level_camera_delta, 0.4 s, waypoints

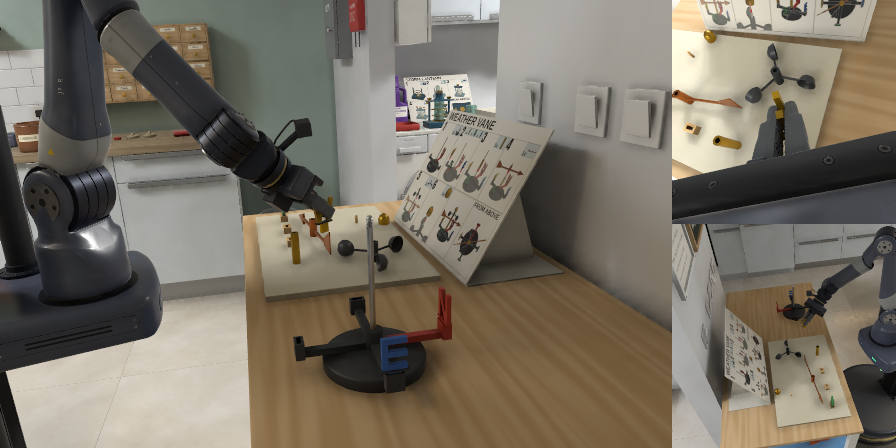R -33 251 880, 58 66 49, 65 -1 -76, 6. Base. Camera 399, -2 30 95, 100 5 0

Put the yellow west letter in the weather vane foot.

R541520367500552500494 B500500500
